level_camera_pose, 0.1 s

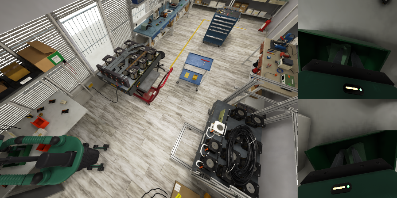R -1833 1548 46, 1 100 0, 99 -1 13, 30. L -1814 1548 -102, 0 100 0, -99 0 -13, 30. Base. Camera 2426, -2 88 48, 100 2 0
R042887261501600500599499513030 L046887225500600500401500487030 B500500500

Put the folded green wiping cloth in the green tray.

R040887261501600500599499513036 L045887224500600500401500487036
